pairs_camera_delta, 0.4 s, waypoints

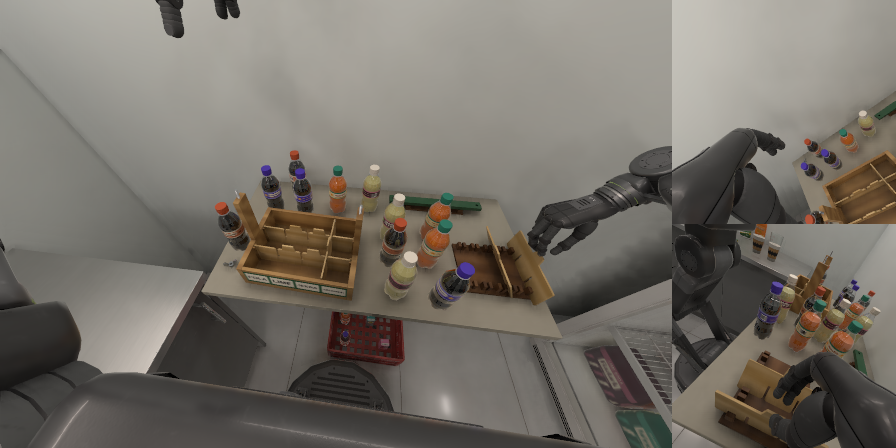R 498 60 525, -4 82 57, -99 -10 8, 17, tips 15 31 124, 23 63 126, 6 63 125, -10 40 66, -21 39 60. L -148 -237 250, 0 64 76, -12 76 -64, 96, tips 15 12 123, 24 -105 124, 6 -106 125, -10 -40 66, -22 -39 60. Head 7 50. Camera 1481, 0 -64 -77

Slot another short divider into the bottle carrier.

R: position x=+2 y=+13 z=+18 rotation rx=+0.5 ry=+0.4 rz=-0.5 thumb thumb_x=+0 thumb_y=+0 thumb_z=+0 middle middle_x=+0 middle_y=+0 middle_z=+0 ring ring_x=+0 ring_y=+0 ring_z=-1 little little_x=+0 little_y=+0 little_z=-1 | L: position x=+0 y=+0 z=+0 rotation rx=+0.0 ry=+0.1 rz=-0.1 thumb thumb_x=+0 thumb_y=+0 thumb_z=+0 index index_x=+0 index_y=+0 index_z=+0 middle middle_x=+0 middle_y=+0 middle_z=+0 ring ring_x=+0 ring_y=+0 ring_z=+0 little little_x=+1 little_y=+0 little_z=+1
